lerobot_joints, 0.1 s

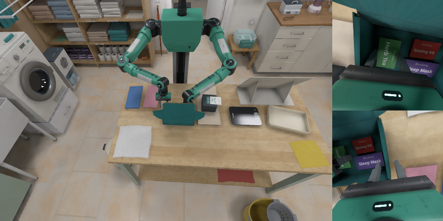R joints 73 30 -81 92 62 -83 62, 667 -121 962, 26 0 -97, 0 -100 0, 40. L joints 77 17 -94 70 74 -74 56, 709 59 899, 14 0 -99, 0 -100 0, 54. Torso joints 707. Base. Camera 1433 0 1988, -58 -8 -81, -7 100 -5
{"right_j1.pos": 73.2, "right_j2.pos": 30.2, "right_j3.pos": -81.3, "right_j4.pos": 92.4, "right_j5.pos": 62.1, "right_j6.pos": -83.4, "right_j7.pos": 61.7, "right_grip.pos": 36, "left_j1.pos": 77.4, "left_j2.pos": 16.7, "left_j3.pos": -93.6, "left_j4.pos": 70.4, "left_j5.pos": 73.9, "left_j6.pos": -74.3, "left_j7.pos": 56.4, "left_grip.pos": 49, "t1.pos": 706.9, "forward.pos": 0.0, "left.pos": 0.0, "turn_left.pos": 0.0}

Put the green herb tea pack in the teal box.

{"right_j1.pos": 73.2, "right_j2.pos": 30.2, "right_j3.pos": -81.3, "right_j4.pos": 92.4, "right_j5.pos": 62.1, "right_j6.pos": -83.4, "right_j7.pos": 61.7, "right_grip.pos": 36, "left_j1.pos": 77.2, "left_j2.pos": 16.6, "left_j3.pos": -93.7, "left_j4.pos": 70.3, "left_j5.pos": 73.7, "left_j6.pos": -74.1, "left_j7.pos": 56.4, "left_grip.pos": 44, "t1.pos": 706.8, "forward.pos": 0.0, "left.pos": 0.1, "turn_left.pos": 0.0}
